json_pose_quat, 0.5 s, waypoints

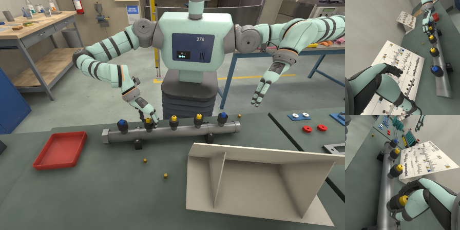R 440 -125 106, 0 0 -100, 37 93 0, 40, tips 13 13 104, 20 66 105, 5 66 105. L 368 262 231, 0 0 -100, -87 50 0, 81, tips 13 10 103, 20 -89 104, 5 -89 105. Base. Camera 860 45 528, -75 -13 -65, -18 98 0
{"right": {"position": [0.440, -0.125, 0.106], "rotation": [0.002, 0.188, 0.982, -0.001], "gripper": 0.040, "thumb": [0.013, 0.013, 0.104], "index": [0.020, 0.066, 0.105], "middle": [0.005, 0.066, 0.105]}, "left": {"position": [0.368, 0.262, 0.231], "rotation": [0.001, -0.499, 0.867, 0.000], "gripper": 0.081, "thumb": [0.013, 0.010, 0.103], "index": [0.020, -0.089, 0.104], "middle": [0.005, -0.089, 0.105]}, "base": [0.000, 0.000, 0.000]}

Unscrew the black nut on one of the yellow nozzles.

{"right": {"position": [0.440, -0.125, 0.107], "rotation": [0.001, -0.109, 0.994, -0.003], "gripper": 0.014, "thumb": [0.018, 0.060, 0.082], "index": [0.018, 0.040, 0.097], "middle": [0.004, 0.042, 0.096]}, "left": {"position": [0.368, 0.261, 0.231], "middle": [0.005, -0.090, 0.105]}}
